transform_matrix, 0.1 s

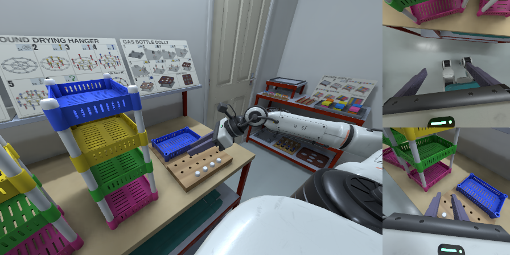R 399 -412 179, 69 32 -65, 42 -91 0, 34. L 281 117 232, 0 0 -100, 0 -100 0, 128. Base. Head -51 30. Camera 127 -70 529, 55 -67 -50, -77 -63 0
right matrix: 0.589 0.421 0.690 0.399 0.273 -0.907 0.321 -0.412 0.761 -0.001 -0.649 0.179; gripper: 0.034
left matrix: 1.000 0.000 0.000 0.281 0.000 -1.000 -0.001 0.117 0.000 0.001 -1.000 0.232; gripper: 0.128
base: 0.000 0.000 0.000
head: -0.884 0.523

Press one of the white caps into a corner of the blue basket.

right matrix: 0.538 0.536 0.650 0.381 0.338 -0.844 0.416 -0.433 0.772 -0.004 -0.635 0.134
